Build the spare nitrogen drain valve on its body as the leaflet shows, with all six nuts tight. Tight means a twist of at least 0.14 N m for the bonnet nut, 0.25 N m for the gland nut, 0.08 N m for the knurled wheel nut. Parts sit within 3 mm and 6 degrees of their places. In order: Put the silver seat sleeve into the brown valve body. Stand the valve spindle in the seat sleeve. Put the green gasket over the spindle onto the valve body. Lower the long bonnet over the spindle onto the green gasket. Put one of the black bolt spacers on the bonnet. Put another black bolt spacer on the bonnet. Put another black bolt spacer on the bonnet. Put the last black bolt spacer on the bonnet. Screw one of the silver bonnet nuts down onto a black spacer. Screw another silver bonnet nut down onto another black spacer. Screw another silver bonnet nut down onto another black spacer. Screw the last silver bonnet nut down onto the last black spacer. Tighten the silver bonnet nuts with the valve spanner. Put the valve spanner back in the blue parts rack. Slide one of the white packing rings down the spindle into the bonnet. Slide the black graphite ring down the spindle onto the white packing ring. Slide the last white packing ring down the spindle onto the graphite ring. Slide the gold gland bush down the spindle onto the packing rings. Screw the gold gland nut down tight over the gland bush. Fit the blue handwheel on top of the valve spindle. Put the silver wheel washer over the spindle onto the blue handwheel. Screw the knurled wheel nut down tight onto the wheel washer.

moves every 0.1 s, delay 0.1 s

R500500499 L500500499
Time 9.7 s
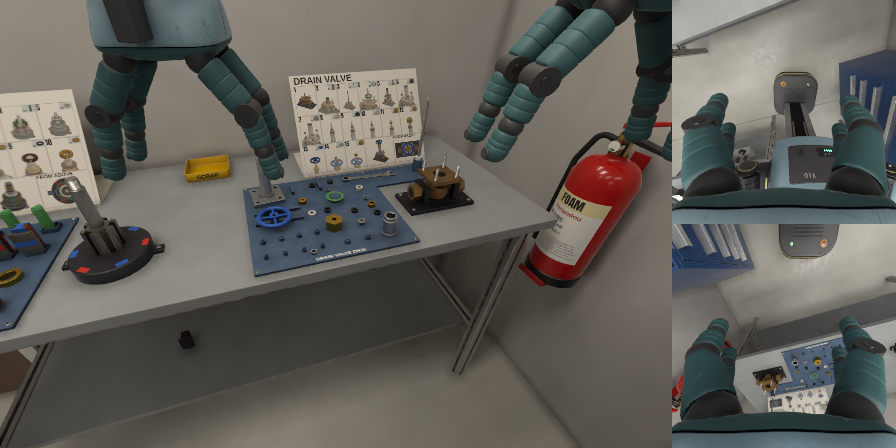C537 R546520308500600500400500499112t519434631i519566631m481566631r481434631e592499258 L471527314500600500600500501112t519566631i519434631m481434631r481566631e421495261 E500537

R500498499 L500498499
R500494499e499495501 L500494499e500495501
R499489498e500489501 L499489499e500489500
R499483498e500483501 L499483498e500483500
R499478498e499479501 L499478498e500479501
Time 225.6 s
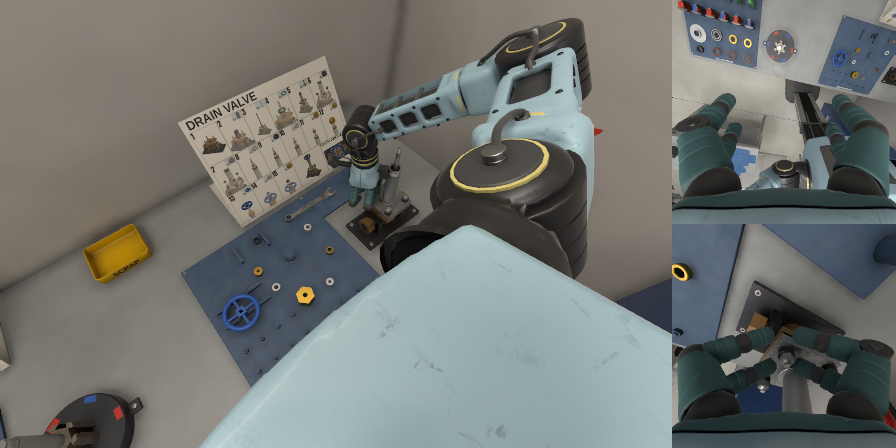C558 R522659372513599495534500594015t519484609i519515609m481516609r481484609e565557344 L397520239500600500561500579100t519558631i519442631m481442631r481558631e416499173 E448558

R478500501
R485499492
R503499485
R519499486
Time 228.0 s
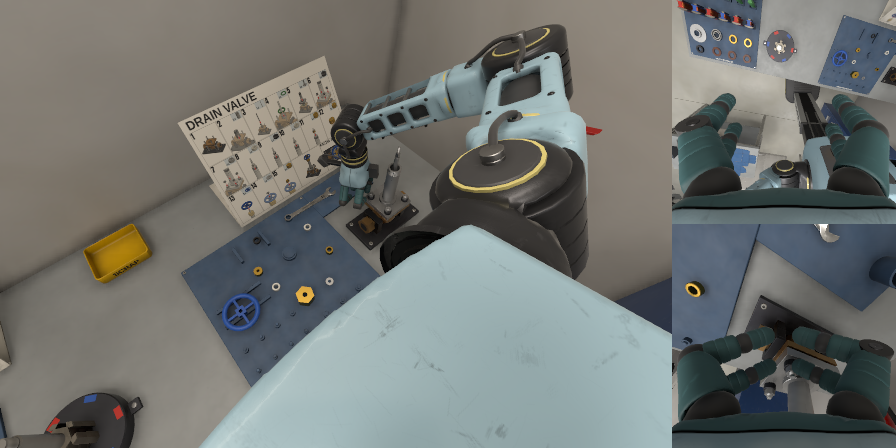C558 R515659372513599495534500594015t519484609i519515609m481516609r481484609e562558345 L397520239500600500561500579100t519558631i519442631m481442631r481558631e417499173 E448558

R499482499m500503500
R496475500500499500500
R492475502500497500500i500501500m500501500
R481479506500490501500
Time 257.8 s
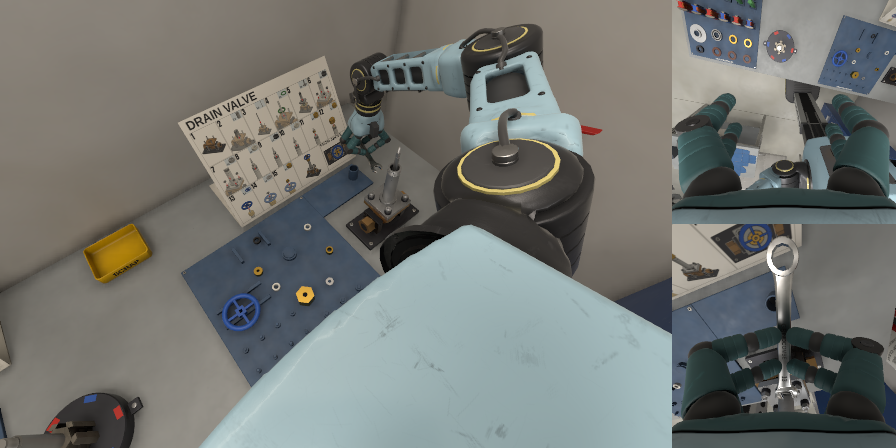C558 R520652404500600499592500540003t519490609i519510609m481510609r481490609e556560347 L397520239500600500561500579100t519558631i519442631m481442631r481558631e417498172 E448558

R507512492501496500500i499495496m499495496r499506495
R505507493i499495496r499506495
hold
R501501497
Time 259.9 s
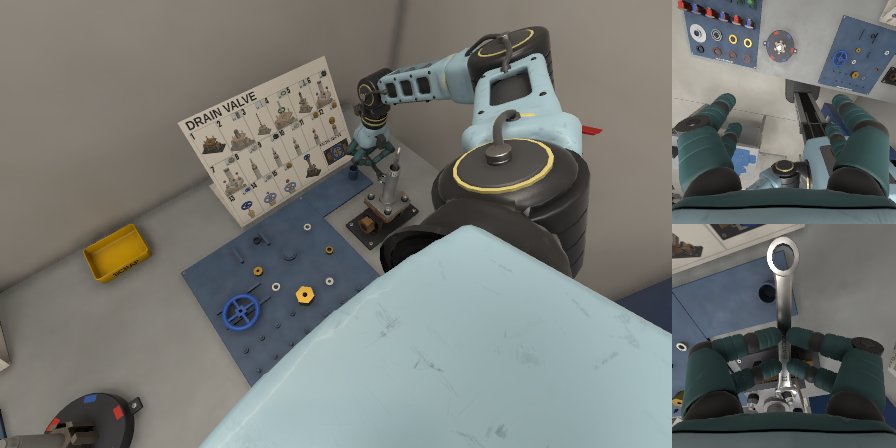C558 R523656400500600500590500543003t519491609i519510609m481510609r481490609e559559346 L397520239500600500561500579100t519558631i519442631m481442631r481558631e417498172 E448558

R503499497
R503499496
R503499495
R503498494
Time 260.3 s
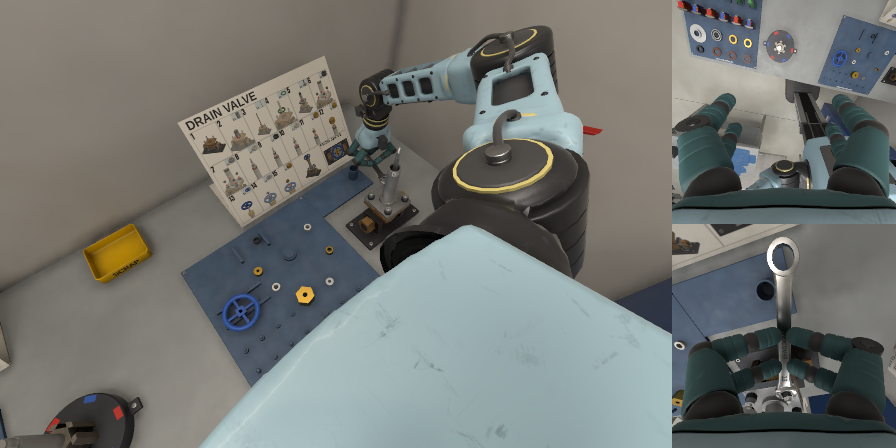C558 R524656400500600500590500543003t519491609i519510609m481510609r481490609e560559346 L397520239500600500561500579100t519558631i519442631m481442631r481558631e417498172 E448558

R504498495
R503498495
R503499495
hold
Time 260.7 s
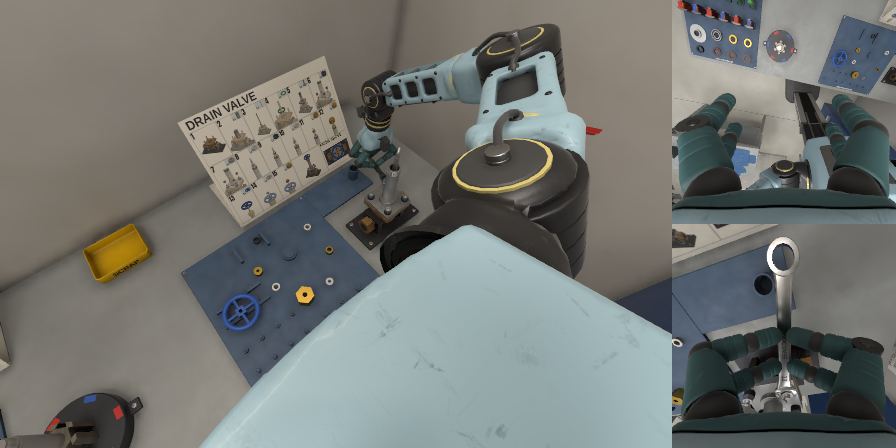C558 R525656398500600500590500543003t519491609i519510609m481510609r481490609e561558345 L397520239500600500561500579100t519558631i519442631m481442631r481558631e417498172 E448558

hold
hold
R501498499500501500500t500507495i499489491m499490493r499511491
R501498499500502500500t500509493i499486488m499487490r499514488
R502499499500503500500m499486489
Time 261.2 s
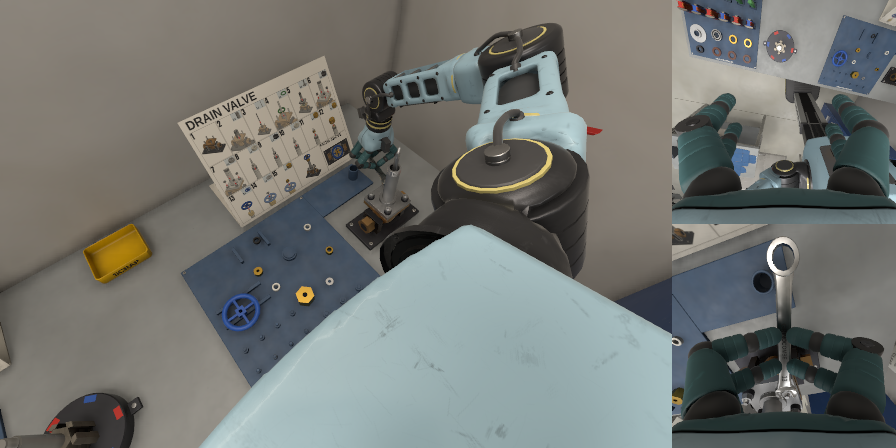C558 R526656398500600500591500542003t519491609i519510609m481510609r481490609e561558345 L397520239500600500561500579100t519558631i519442631m481442631r481558631e417498172 E448558

R503499499500504500500t500509492m499486489r499514487
R503499500500505500500i499486487m499486489r499514487
R504499500500506500500m499486489
R504499500500507500500m499486489r499514488
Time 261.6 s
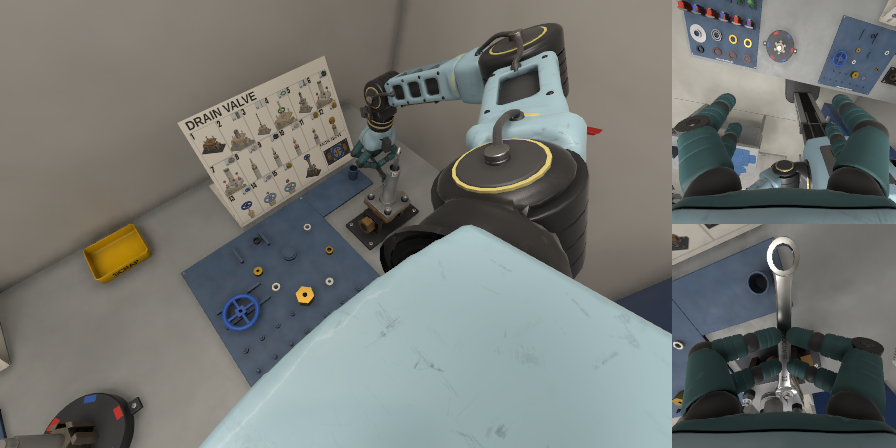C558 R526656398500600500593501537003t519491609i519510609m481510609r481490609e561558345 L397520239500600500561500579100t519558631i519442631m481442631r481558631e417498172 E448558

R505499501500508500500t500509493m499486489r499514488
R505499501500508500500
R506498501501509500500
R506498500501509500500
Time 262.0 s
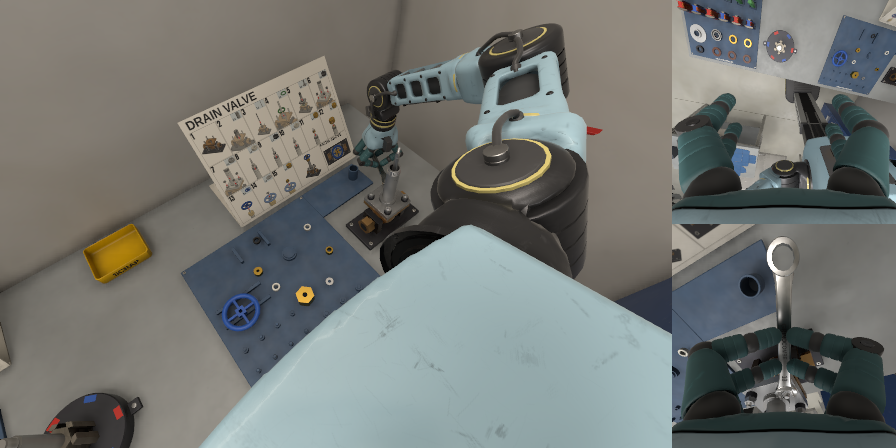C558 R528656399500600500596501527003t519491609i519510609m481510609r481490609e562558345 L397520239500600500561500579100t519558631i519442631m481442631r481558631e417498172 E448558

R507499500500510500500
R507499500500510500500
R507499500500510500500
R506499500500509500500
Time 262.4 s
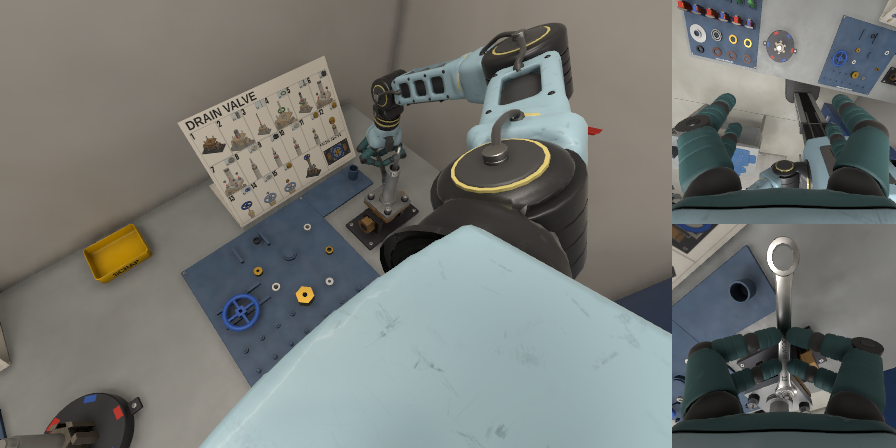C558 R531656400499600500599501515003t519491609i519510609m481510609r481490609e563558345 L397520239500600500561500579100t519558631i519442631m481442631r481558631e417498172 E448558

R506499499500509500500
R507499499500510500500
R507499499500510500500
R507499499500510499500
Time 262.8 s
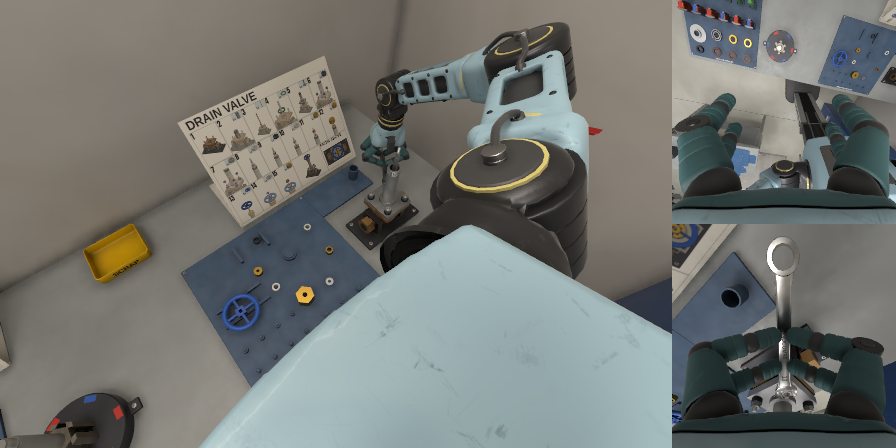C558 R533656400499600500600501503003t519491609i519510609m481510609r481490609e563558344 L397520239500600500561500579100t519558631i519442631m481442631r481558631e417498172 E448558

R507498499500510499500
R507498499501510500500
R507498498501510500500
R506499498500509500500
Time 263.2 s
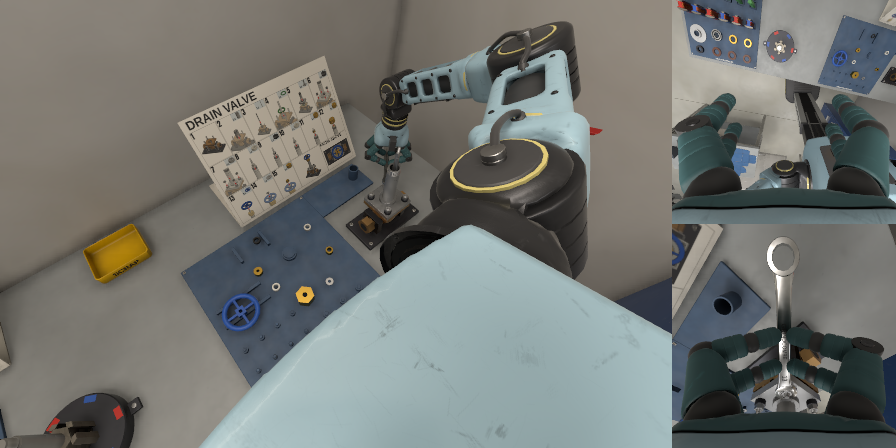C558 R535656400500600500600500491003t519491609i519510609m481510609r481490609e564557344 L397520239500600500561500579100t519558631i519442631m481442631r481558631e417499172 E448558

R506499498500509500500
R507499498500510500500
R507498498500510500500
R507498497500510500500
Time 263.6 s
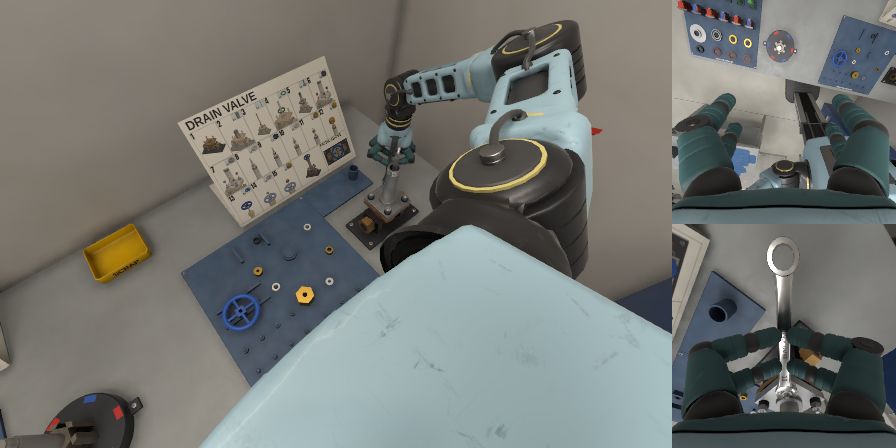C558 R538656400500600500598500479003t519491609i519510609m481510609r481490609e565557344 L397520239500600500561500579100t519558631i519442631m481442631r481558631e417498172 E448558

R507499497500510500500
R507499497500510500500
R507499497500510500500
R506498497500509500500
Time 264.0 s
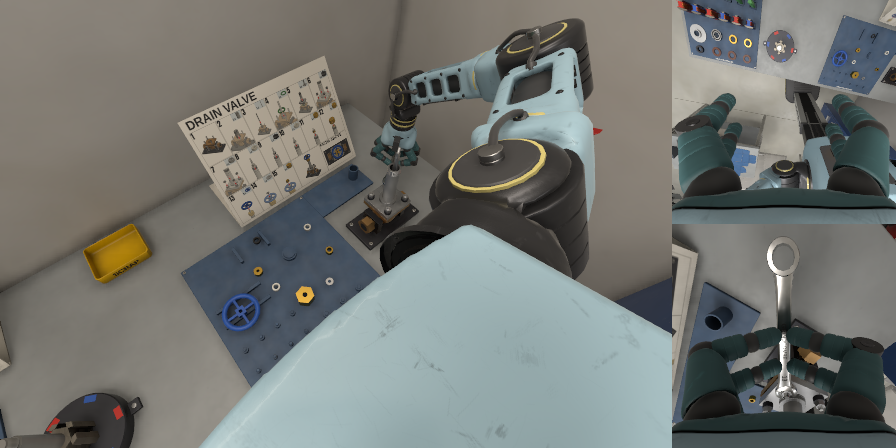C558 R540656399500600500594500467003t519491609i519510609m481510609r481490609e566556343 L397520239500600500561500579100t519558631i519442631m481442631r481558631e417498172 E448558

R506498496500509500500
R506499496500509500500
R506499496500510500500
R506499496500510500500
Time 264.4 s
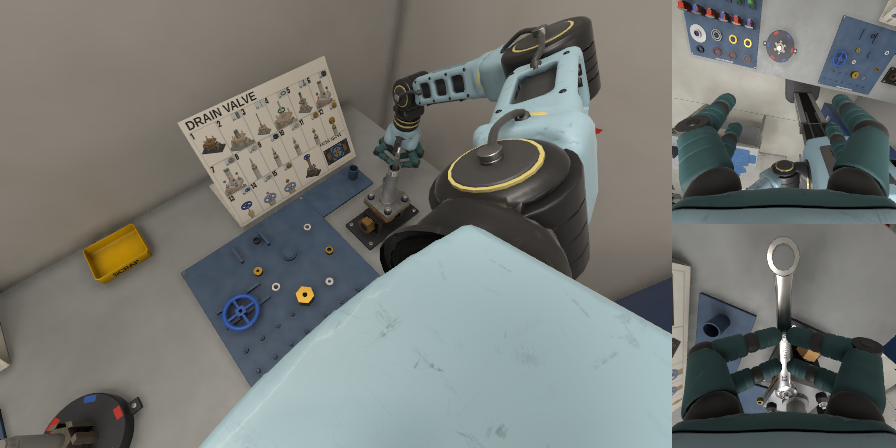C558 R542656398500600500590500456003t519491609i519510609m481510609r481490609e568555342 L397520239500600500561500579100t519558631i519442631m481442631r481558631e417498172 E448558

R506498496500510500500
R506499495500510500500
R506499495500510500500
R506499495500510500500
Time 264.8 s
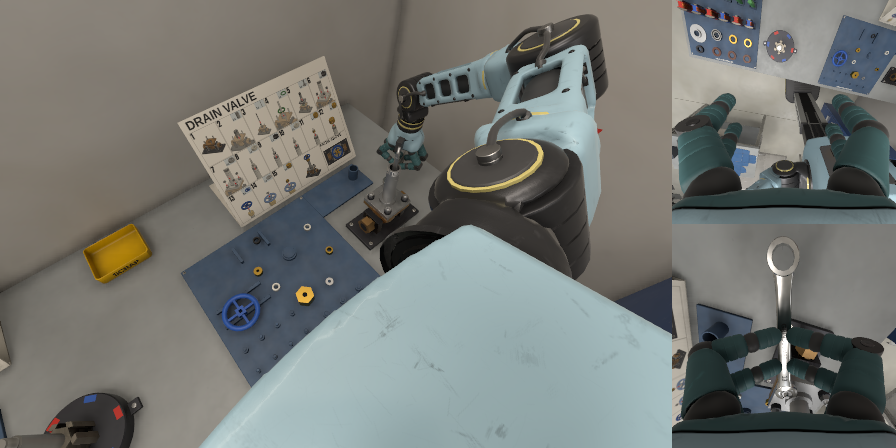C558 R544656397500600500584500445003t519491609i519510609m481510609r481490609e569554342 L397520239500600500561500579100t519558631i519442631m481442631r481558631e417498172 E448558

R506498495500510500500
R505498495500509500500
R505499495500509500500
R506499494500510500500
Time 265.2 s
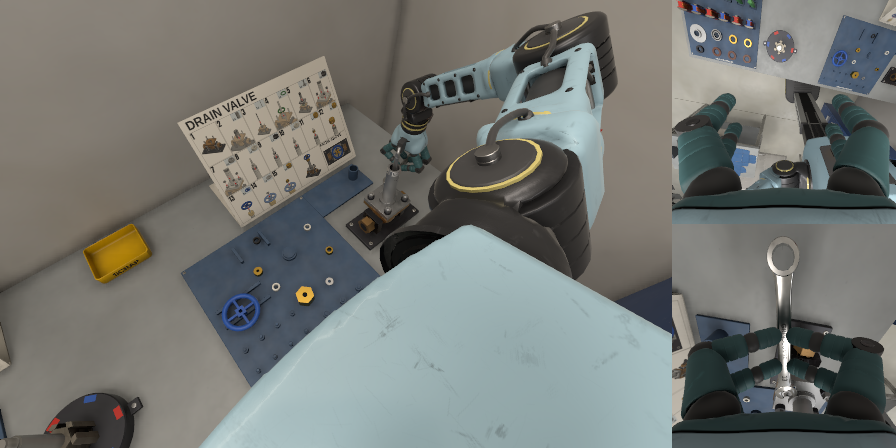C558 R546656396500600500577500436003t519491609i519510609m481510609r481490609e570553341 L397520239500600500561500579100t519558631i519442631m481442631r481558631e417499172 E448558

R505499494500510500500
R505498494500510500500
R505498494500510500500
R505499494500510500500
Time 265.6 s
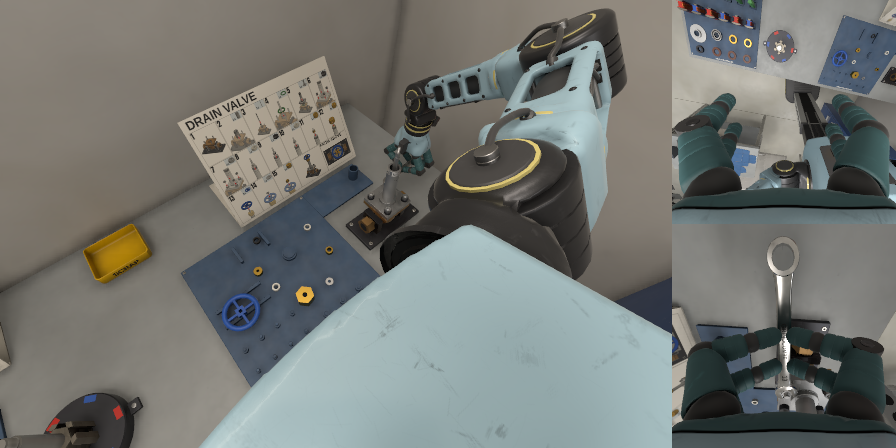C558 R548656395500600500568500427003t519491609i519510609m481510609r481490609e572552340 L397520239500600500561500579100t519558631i519442631m481442631r481558631e417499172 E448558

R505499494500510500500
R504498494500509500500
R504498494500508500500
R503499495500507500500
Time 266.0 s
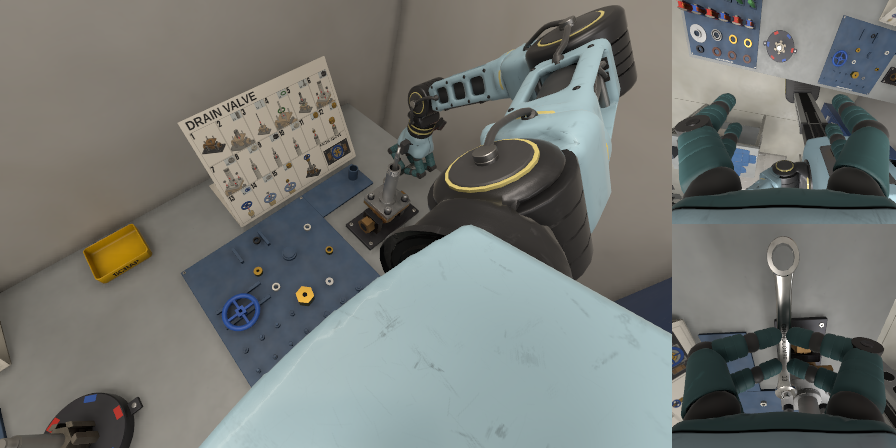C558 R550656393500600500559500420003t519491609i519510609m481510609r481490609e573551339 L397520239500600500561500579100t519558631i519442631m481442631r481558631e417499173 E448558

R503499495500506500500i499486487m499486488r499514488
R503498495500506500500
R503498495500506500500
R502499495500506500500
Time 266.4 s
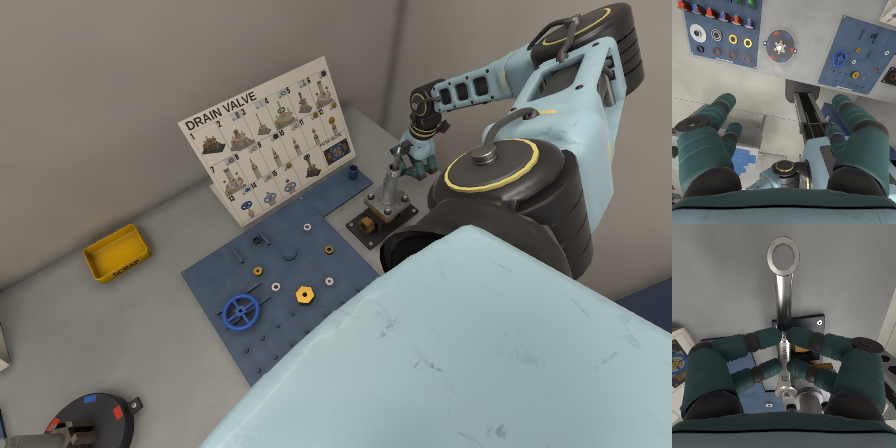C558 R550656392500600500553500415003t519491609i519510609m481510609r481490609e574550339 L397520239500600500561500579100t519558631i519442631m481442631r481558631e417499172 E448558

R502499495500506500500
R502499496500505501500
R502498495500506500500
R502499495500506500500
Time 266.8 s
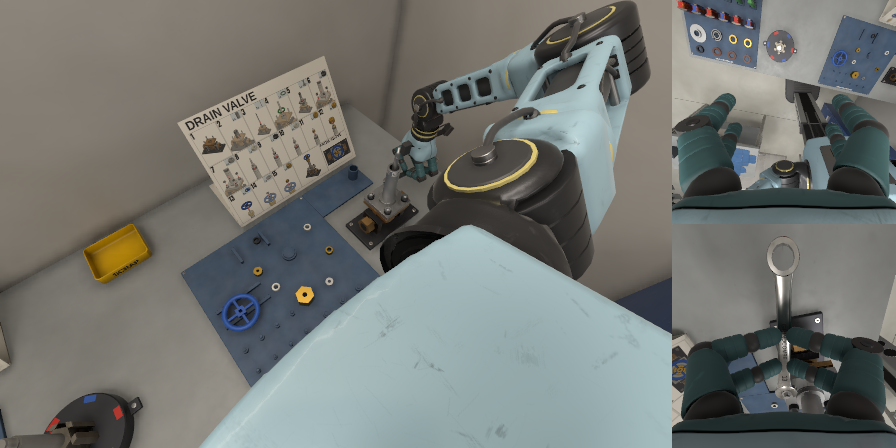C558 R551656391500600500547500412003t519491609i519510609m481510609r481490609e574550338 L397520239500600500561500579100t519558631i519442631m481442631r481558631e416498172 E448558

R502499495500506500500
R502499496500505500500
hold
R501498497500502500500
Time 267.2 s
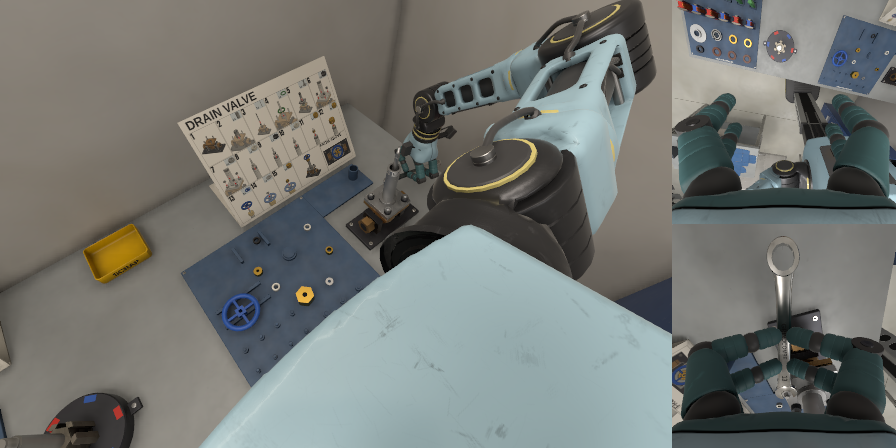C558 R552656390500600500541500409003t519491609i519510609m481510609r481490609e575549338 L397520239500600500561500579100t519558631i519442631m481442631r481558631e417498173 E448558

hold
hold
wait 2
R501499498500501500500
R501499497500503500500
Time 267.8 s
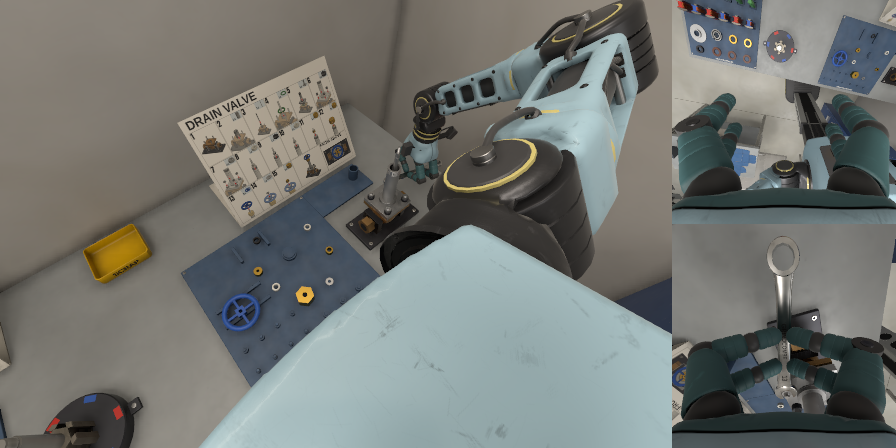C558 R552656389500600500540500409003t519491609i519510609m481510609r481490609e575549338 L397520239500600500561500579100t519558631i519442631m481442631r481558631e417499172 E448558

R501499496500504501500
R502499496500505501500
R502499495500506500500
R502499495500506500500
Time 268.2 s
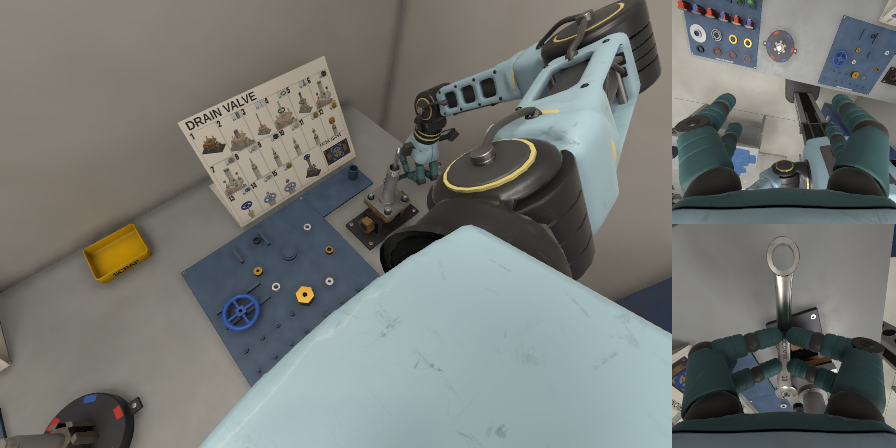C558 R552656388500600500535500406003t519491609i519510609m481510609r481490609e576549337 L397520239500600500561500579100t519558631i519442631m481442631r481558631e417498173 E448558

R502498495500506500500
R502498495500506500500
R502499495500506500500
R502499495500506500500
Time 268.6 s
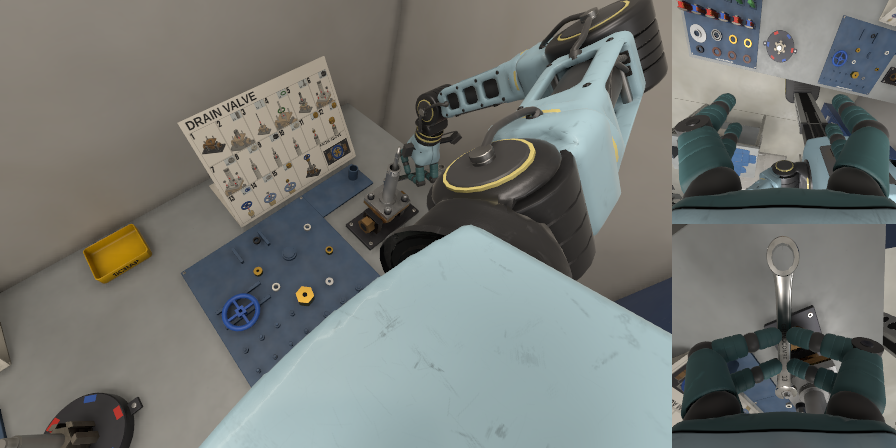C558 R553656387500600500528500404003t519491609i519510609m481510609r481490609e576548337 L397520239500600500561500579100t519558631i519442631m481442631r481558631e417498172 E448558

R501499495500505500500
R501498495500506500500
R501498495500506500500
R501499495500506500500
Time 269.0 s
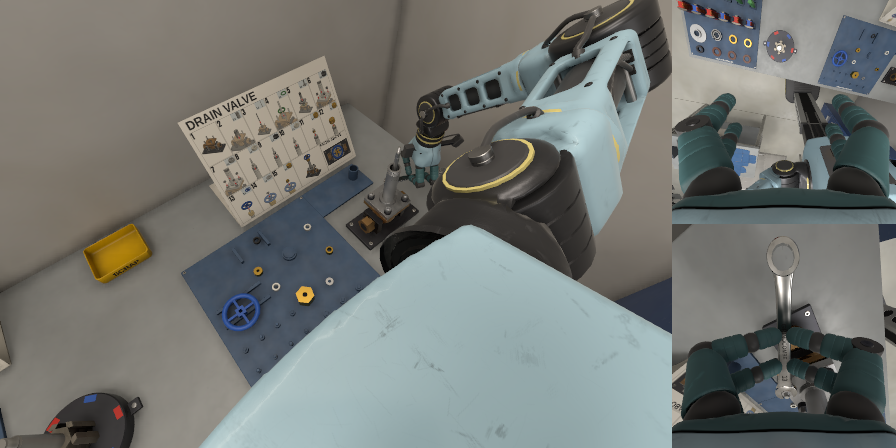C558 R553656386500600500521500402003t519491609i519510609m481510609r481490609e577547336 L397520239500600500561500579100t519558631i519442631m481442631r481558631e417498172 E448558

R501499495500505501500
R501499494500506501500
R501499495500506500500
R501499495500506500500
